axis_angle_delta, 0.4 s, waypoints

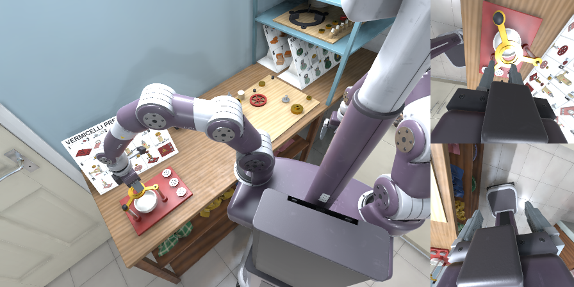R 369 -49 180, 0 0 -100, 0 -100 0, 94. L -117 597 191, -1 0 -100, 40 92 0, 34. Base. Camera -313 68 948, 51 34 -79, 43 -90 -12

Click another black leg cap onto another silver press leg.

right rotation: 0.65 0.76 -0.02 0.1
left position: 6.2 -0.9 -0.6; rotation: -0.01 -0.01 -1.00 17.0
base: 0.0 0.0 0.0
